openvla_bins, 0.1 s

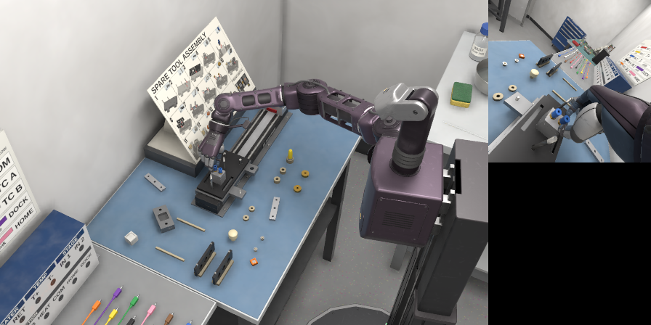R -91 12 1873, -1 71 70, -46 62 -63, 9, tips 12 24 104, 13 54 105, 6 38 58, -8 35 52, -18 32 47. Base. Camera 2391, -2 -66 -75

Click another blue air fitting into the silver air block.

128 128 128 128 128 128 26 128 128 128 128 128 128 127 128 129 128 128 128 128 128 128 128 128 128
